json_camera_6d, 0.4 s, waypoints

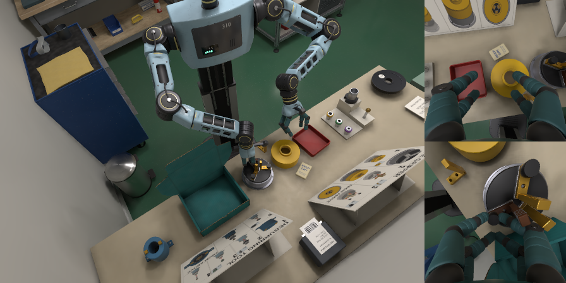R 160 81 1165, 16 53 83, 11 83 -55, 13, tips 20 -17 130, 19 13 130, -19 6 128, -19 -6 128. L 368 -55 1129, 31 83 46, -91 40 -10, 56, tips 19 36 131, 19 -36 131, -19 -36 131, -19 36 131. Base. Camera 1138, -15 -53 -84
{"right": {"position": [0.160, 0.081, 1.165], "rotation": [0.982, -0.177, -0.072, 0.110, 0.830, -0.547], "gripper": 0.013, "thumb": [0.020, -0.017, 0.130], "index": [0.019, 0.013, 0.130], "middle": [-0.019, 0.006, 0.128], "ring": [-0.019, -0.006, 0.128]}, "left": {"position": [0.368, -0.055, 1.129], "rotation": [0.269, 0.387, -0.882, -0.911, 0.398, -0.103], "gripper": 0.056, "thumb": [0.019, 0.036, 0.131], "index": [0.019, -0.036, 0.131], "middle": [-0.019, -0.036, 0.131], "ring": [-0.019, 0.036, 0.131]}, "base": [0.000, 0.000, 0.000]}

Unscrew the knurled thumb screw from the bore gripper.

{"right": {"position": [0.154, 0.078, 1.168], "rotation": [0.964, 0.104, -0.244, -0.216, 0.843, -0.493], "gripper": 0.019, "thumb": [0.020, -0.019, 0.130], "index": [0.019, 0.016, 0.130], "middle": [-0.019, 0.009, 0.129], "ring": [-0.019, -0.009, 0.128]}, "left": {"position": [0.365, -0.055, 1.128], "rotation": [0.268, 0.387, -0.882, -0.911, 0.399, -0.102], "gripper": 0.056, "thumb": [0.019, 0.036, 0.131], "index": [0.019, -0.036, 0.131], "middle": [-0.019, -0.036, 0.131], "ring": [-0.019, 0.036, 0.131]}, "base": [0.000, 0.000, -0.001]}
